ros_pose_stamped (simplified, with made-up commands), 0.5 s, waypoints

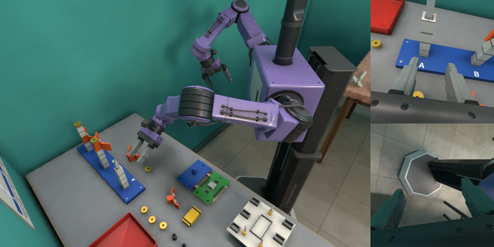R 255 -221 192, -49 -1 -87, -86 16 48, 94. L 595 212 102, 52 66 -54, 78 -62 0, 46. Base. Camera 305 772 758, 11 -76 -64, -99 -10 -6
right_pose: {position: {x: 0.2554, y: -0.2214, z: 0.1917}, orientation: {x: 0.628, y: -0.737, z: -0.159, w: 0.195}}
right_gripper: {position: 0.0940}
left_pose: {position: {x: 0.5952, y: 0.2117, z: 0.1025}, orientation: {x: -0.791, y: -0.382, z: -0.430, w: 0.207}}
left_gripper: {position: 0.0465}
base: {forward: 0.0000, left: 0.0000, turn_left: 0.000}

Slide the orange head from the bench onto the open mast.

right_pose: {position: {x: 0.2551, y: -0.2217, z: 0.1913}, orientation: {x: 0.628, y: -0.735, z: -0.163, w: 0.196}}
left_pose: {position: {x: 0.6159, y: 0.1216, z: 0.0944}, orientation: {x: -0.792, y: -0.383, z: -0.430, w: 0.205}}
left_gripper: {position: 0.0729}
base: {forward: -0.0003, left: 0.0000, turn_left: 0.000}
